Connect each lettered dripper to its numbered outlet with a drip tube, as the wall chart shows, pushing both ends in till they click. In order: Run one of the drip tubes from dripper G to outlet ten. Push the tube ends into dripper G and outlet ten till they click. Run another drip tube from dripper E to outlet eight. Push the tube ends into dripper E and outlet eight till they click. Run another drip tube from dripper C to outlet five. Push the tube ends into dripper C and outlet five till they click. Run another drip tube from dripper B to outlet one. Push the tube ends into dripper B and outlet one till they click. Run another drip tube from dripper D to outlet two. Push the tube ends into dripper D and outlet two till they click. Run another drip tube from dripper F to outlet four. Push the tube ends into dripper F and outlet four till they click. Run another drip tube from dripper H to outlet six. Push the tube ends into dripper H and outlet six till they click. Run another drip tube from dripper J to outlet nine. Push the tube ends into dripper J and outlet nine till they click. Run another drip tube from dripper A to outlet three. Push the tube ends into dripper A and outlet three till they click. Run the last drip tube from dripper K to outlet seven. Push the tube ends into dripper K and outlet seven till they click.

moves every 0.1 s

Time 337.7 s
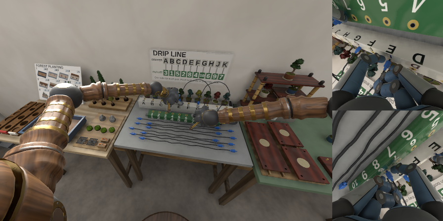C543 R561661412510569572508427568000t500533624i524501677m500471567r477500677e633558319 L524651443557569546442573463000t500467625i522500678m500528567r477500678e398577356

Rt500501496i498500501r501500501
Rt500501495i499500501r501500501
Lt500499496
Lt500499495
Rt500502496 Lt500499496
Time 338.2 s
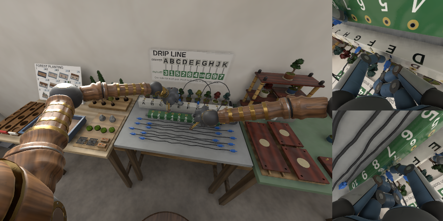C543 R561661412510569572508427568000t500532623i522500679m500472567r478500679e633558319 L524651443557569546442573463000t500467624i522500678m500528567r477500678e398577356

R500497499t500502497 L500498499e504497502
R500488502499500501500t500502497e497489501 L501489501497500499500t500498498
R500479504498500502500t500502498 L502481502494500499500
R499483503498500501500 L502484501
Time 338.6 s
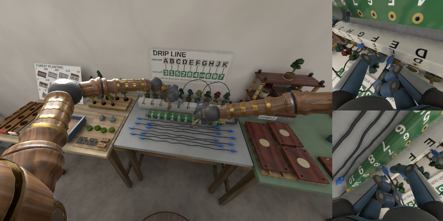C543 R561655413509570571509429569000t500533625i522500679m500472567r478500679e633554318 L524646444557570542443571459000t500467625i522500678m500528567r477500678e399573356

L501494499498500500500
R500499500 L500499499
Lt500499496
Rt500501496 Lt500499495i494500500r506500500
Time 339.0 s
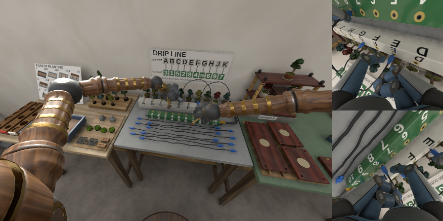C543 R561655413509571570509429570000t500533625i522500679m500472567r478500679e633552318 L524646444557571541443571458000t500467624i522500679m500528567r477500678e400572357

Rt500501495 Lt500499496
Rt500501496 Li494500500r506500500
Lt500498497i493500498r507500499
Rt500502498 Lt500498498i492500497r508500498
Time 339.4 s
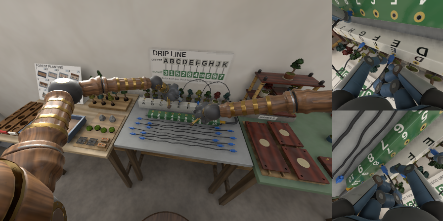C543 R561655413509571570509429570000t500533624i522500679m500472567r478500679e633552318 L524646444557571541443571459000t500467625i514500678m500528567r486500678e400572357

Li491500497r509500497
Li492500497r510500496
Li491500496r511500494
Lt500499495i489500494
Rt500501496 Li488500493
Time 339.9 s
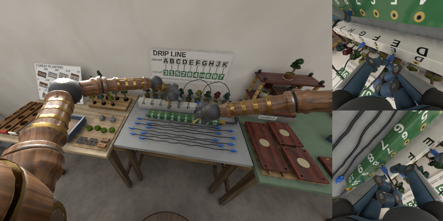C543 R561655413509571570509429570000t500533625i522500679m500472567r478500679e633552318 L524646444557571541443571459000t500467624i510500677m500528567r489500678e400572357

Rt500501495 Lt500499497
Rt500501496
Li488500493
Rt500502498i494500500r506500500
hold
Ri494500500r506500499
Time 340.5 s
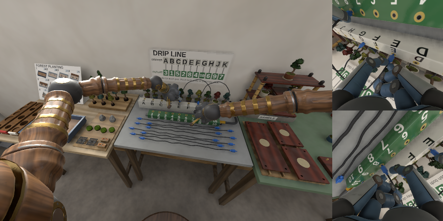C543 R561655413509571570509429570000t500533625i518500679m500472567r481500679e633552318 L524646444557571541443571459000t500467624i510500677m500528567r489500678e400572357

Ri493500498r508500497
Ri492500497r509500497
Rt500501496i491500496r508500497
Rt500501495i491500496r508500496
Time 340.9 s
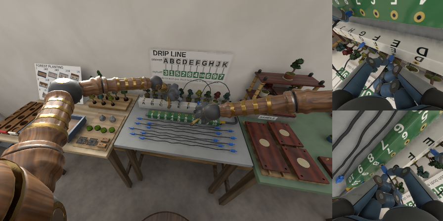C543 R561655413509571570509429570000t500533624i512500677m500472567r489500677e633552318 L524646444557571541443571459000t500468624i510500677m500528567r489500678e400572357

Rt500501496i491500496r510500495
Rt500501497i490500495
Rt500502498i489500494r511500494
Rt500502497i488500493r512500493
Rt500501495
Rt500501495i488499493
